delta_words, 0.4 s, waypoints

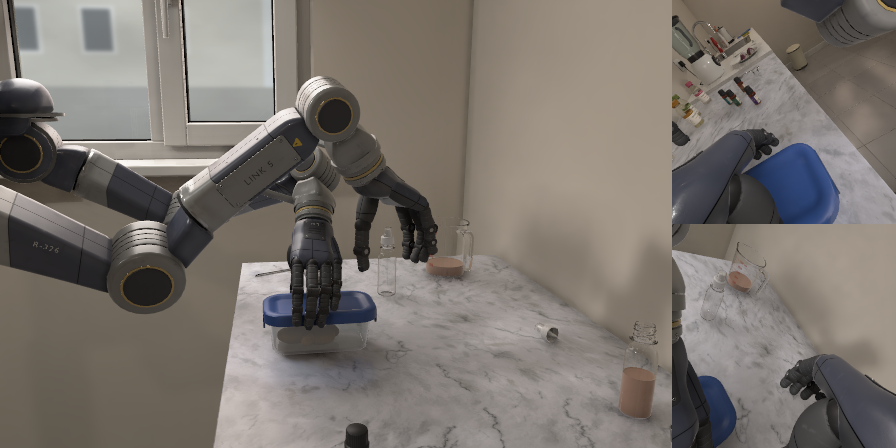R 74 214 753, 0 100 0, 81 0 59, 71, tips 15 4 124, 21 90 126, 4 90 126, -12 90 121, -28 92 108. L -59 308 793, -13 99 -9, -15 7 99, 96, tips 14 26 116, 21 -118 117, 4 -115 120, -13 -116 116, -28 -118 91. Camera 367, 0 22 98, 100 0 0

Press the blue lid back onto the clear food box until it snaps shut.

R left 1 away 1 open 1t500499500i500500500r500500500l500500500 L up 5 tipleft 1t501496501i500502501m500500500r500500500l500504504
